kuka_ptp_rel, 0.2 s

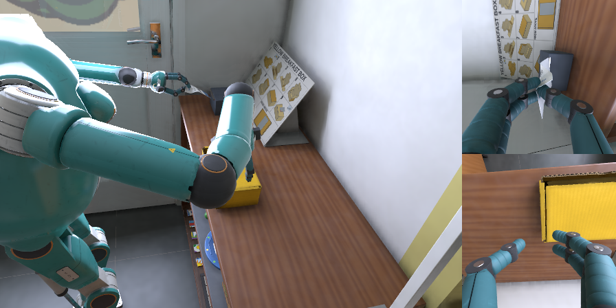R joints 70 56 -59 102 71 -89 -19, 496 -207 916, 17 -4 -98, 23 97 0, 39, tips 0 -29 145, 12 27 146, -12 27 146. L joints 4 55 -14 102 1 -9 53, 537 380 885, 96 -20 -21, -21 4 -98, 0, tips 0 6 144, 12 -6 146, -12 -5 146. Torso joints 486. Base. Camera 88 -826 1533, 40 69 -61, 89 -44 8

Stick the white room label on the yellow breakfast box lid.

R: PTP_REL {A1 -0.04, A2 -0.08, A3 -0.05, A4 -0.06, A5 -0.02, A6 0.01, A7 0.00}
R: GRIP(39.8)
L: PTP_REL {A1 -0.83, A2 -0.58, A3 -0.78, A4 6.68, A5 -4.53, A6 -6.25, A7 3.60}
